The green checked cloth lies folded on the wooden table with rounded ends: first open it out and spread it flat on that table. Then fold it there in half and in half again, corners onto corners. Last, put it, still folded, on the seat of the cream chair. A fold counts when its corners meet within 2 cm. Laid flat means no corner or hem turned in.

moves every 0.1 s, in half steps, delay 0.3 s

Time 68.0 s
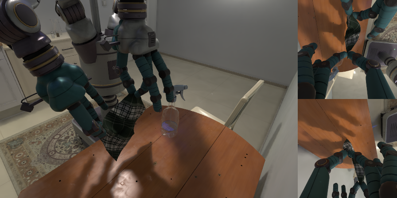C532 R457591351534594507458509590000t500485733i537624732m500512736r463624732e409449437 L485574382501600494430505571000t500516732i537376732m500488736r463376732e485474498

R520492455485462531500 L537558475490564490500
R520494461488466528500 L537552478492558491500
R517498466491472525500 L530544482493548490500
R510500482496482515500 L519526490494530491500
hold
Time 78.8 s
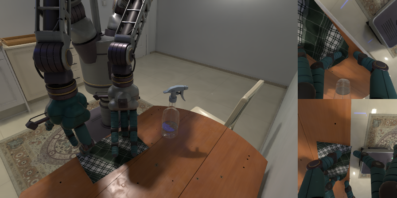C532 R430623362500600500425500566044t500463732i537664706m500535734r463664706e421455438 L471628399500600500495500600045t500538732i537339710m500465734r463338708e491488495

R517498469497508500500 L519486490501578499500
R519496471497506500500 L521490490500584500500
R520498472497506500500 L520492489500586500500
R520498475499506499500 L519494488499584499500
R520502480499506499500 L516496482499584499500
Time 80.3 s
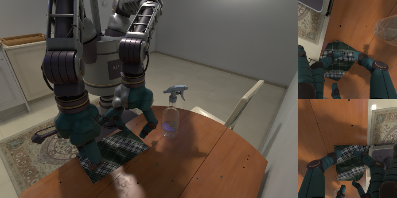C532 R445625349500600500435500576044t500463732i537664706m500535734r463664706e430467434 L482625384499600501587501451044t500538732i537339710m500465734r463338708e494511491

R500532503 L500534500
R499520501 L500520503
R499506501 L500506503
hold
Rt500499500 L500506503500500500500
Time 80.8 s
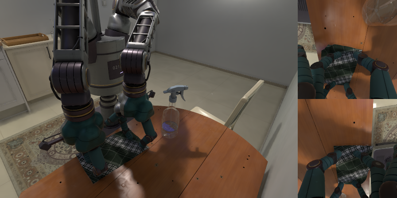C532 R446631348500600500435500576043t500463732i537664706m500535734r463664706e431472432 L483631382500600500579500438044t500537731i537339710m500465734r463338708e491517490

Lt500501501
hold
hold
R499502504501496501500 L494504508500496500500
R499502504501492501500t500499501 L490504515500492500500
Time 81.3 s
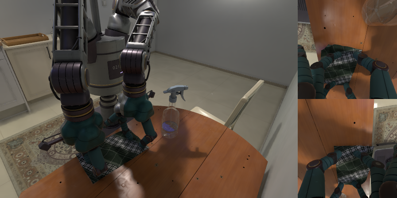C532 R446631348501600500435501576043t500463731i537664706m500535734r463664707e431471432 L483631382500600500579500438043t500537732i537339710m500465734r463338708e491517490

R498502507500486500500 L480504525500486500500m500499501
R500502508500482500500t500499501 L474504534501482501500
R500502511501480501500 L470504538500478503500
R501502510501480501500 L471504536500478503500
R500502511501480501500t500499500 L471504534503480503500m500497501
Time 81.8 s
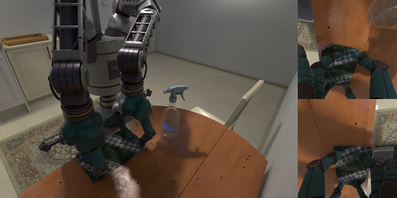C532 R446631349501600499429501570044t500462732i537664706m500535734r463664706e430471432 L480631385501600499584499445043t500538732i537339710m500467734r463338708e495512491

R500504511500480500500 L470504532503482503500m500496502
R500504511500480500500 L468504531503482503500m500495502e506496503
R501502513501480501500 L471504531501482501500
R501502513501482501500 L474504528503482503500t500499500
R501502510501486501500 L480504525503486503500m500495501
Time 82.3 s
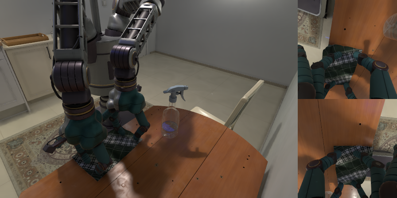C532 R446631350500600499418501557044t500462732i537664706m500535734r463664706e428469432 L473631392501600499592499461043t500538732i537339710m500467735r463338708e499505494

L488504517501492501500
Rt500501500
hold
hold
hold
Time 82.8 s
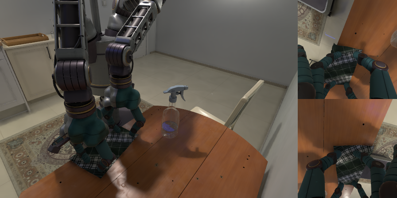C532 R446631352500600499413500549044t500462732i537664706m500535734r463664706e428468432 L469631396500600499595499470045t500538732i537339710m500465735r463338708e500502495

R499502504500498500500
hold
Lm500498501
hold
Lt500500499
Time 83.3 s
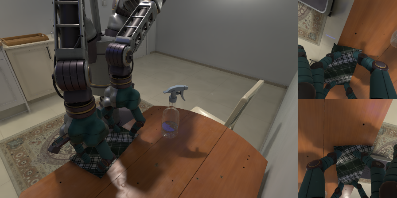C532 R446631352500600499412501548044t500462732i537664706m500535734r463664706e427468432 L469631396500600499595500470045t500538732i537339710m500464735r463338708e500502495

Lm500499500
R500502503 L500504503
R504502499 L504504496
R509502492501502501500 L511504489i500497497r500498498
R514502483501504501500 L520504480500504500500t500499500i500498498m500504499r500499499
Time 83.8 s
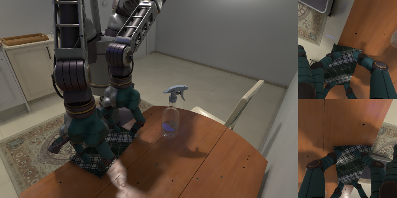C532 R446631352500600499412501548044t500462732i537664706m500535734r463664707e427468432 L469631397500600500595500470045t500537731i537339710m500465734r463338708e500502495

R517502480500506500500 L527504476500506500500t500496499i500501501m500509498r500503502
R519502479500506500500 L530504476500506500500t500493498i500506505m500514496r500508506
R517502483500506500500t500498501 L529504475499506499500t500494499i500510508m500511497r500511508
R517502483500508500500 L529502475499508499500t500504502i500506504m500494502r500501501
R514502489499512501500 L530502476499510499500t500508503i500491492m500489503r500482485
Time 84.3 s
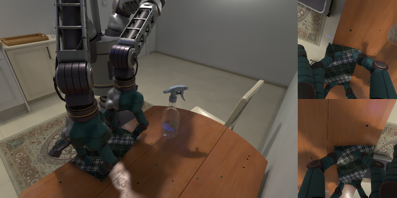C532 R450631347500600500414500552043t500464731i537664706m500535734r463664706e429472431 L475632391499600500594501467029t500532730i537344714m500474732r463349718e498507494

R513502493499516501500 L534502478499514499500t500510503i500488490m500490503r500481484
R511502497499518501500t500497501 L536504482499516499500t500509503i500489491r500489490
R508504500500516500500 L534504483499516499500r500494494
R504504504500514500500 L528504489499514499500t500507502r500496496
L516506496r500496496
